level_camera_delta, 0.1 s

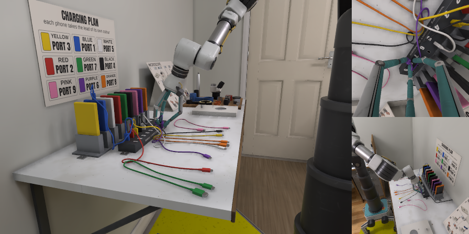R -63 245 881, -35 91 21, -89 -40 24, 15, tips 0 -17 202, 12 7 200, -9 5 200. Base. Camera 286, 0 25 97, 100 2 0

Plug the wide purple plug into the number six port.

R495500502500500501485t500508497i494496499m505497500 B500500500
